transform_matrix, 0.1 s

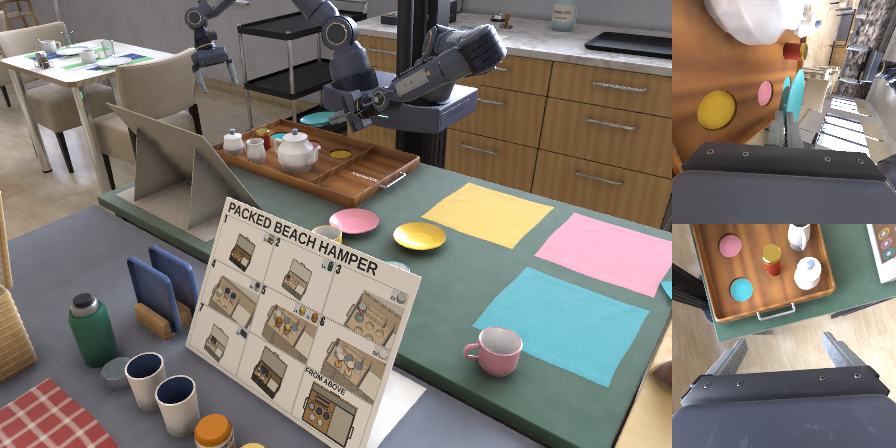R 385 -472 184, 7 43 -90, 98 -18 0, 109. L 307 -35 129, 0 -89 -45, -1 -45 89, 3. Base. Camera 1545 1008 711, -66 -56 -51, -63 77 -3
right matrix: 0.160 0.984 0.071 0.385 0.888 -0.176 0.425 -0.472 0.431 -0.005 -0.902 0.184; gripper: 0.109
left matrix: 1.000 -0.008 -0.003 0.307 -0.006 -0.452 -0.892 -0.035 0.006 0.892 -0.452 0.129; gripper: 0.003
base: 0.000 0.000 0.000

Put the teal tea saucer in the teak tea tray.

right matrix: 0.160 0.984 0.072 0.386 0.888 -0.176 0.425 -0.472 0.431 -0.005 -0.902 0.184
left matrix: 1.000 -0.008 0.000 0.305 -0.004 -0.448 -0.894 -0.072 0.007 0.894 -0.448 0.124; gripper: 0.000
